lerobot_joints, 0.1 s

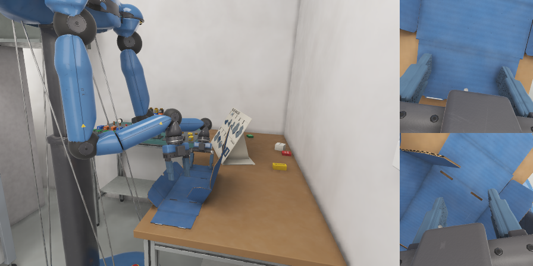R joints -35 -7 116 -17 -107 81, 370 -91 112, 17 -23 -96, -78 -63 1, 60. L joints 19 4 85 23 -99 -113, 429 243 19, -4 -42 -91, -100 10 0, 94. Torso joints 809. Base. Camera 513 -944 507, -8 96 -25, 100 9 3
{"right_j1.pos": -34.8, "right_j2.pos": -6.7, "right_j3.pos": 115.5, "right_j4.pos": -17.2, "right_j5.pos": -107.4, "right_j6.pos": 80.6, "right_grip.pos": 63, "left_j1.pos": 18.6, "left_j2.pos": 3.9, "left_j3.pos": 85.4, "left_j4.pos": 22.7, "left_j5.pos": -99.2, "left_j6.pos": -112.6, "left_grip.pos": 100, "t1.pos": 808.7, "forward.pos": 0.0, "left.pos": 0.0, "turn_left.pos": 0.0}

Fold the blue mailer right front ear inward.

{"right_j1.pos": -33.5, "right_j2.pos": -8.2, "right_j3.pos": 117.8, "right_j4.pos": -14.4, "right_j5.pos": -109.3, "right_j6.pos": 87.5, "right_grip.pos": 68, "left_j1.pos": 18.5, "left_j2.pos": 3.8, "left_j3.pos": 84.8, "left_j4.pos": 22.9, "left_j5.pos": -98.7, "left_j6.pos": -112.8, "left_grip.pos": 100, "t1.pos": 808.4, "forward.pos": 0.0, "left.pos": -0.2, "turn_left.pos": 0.0}
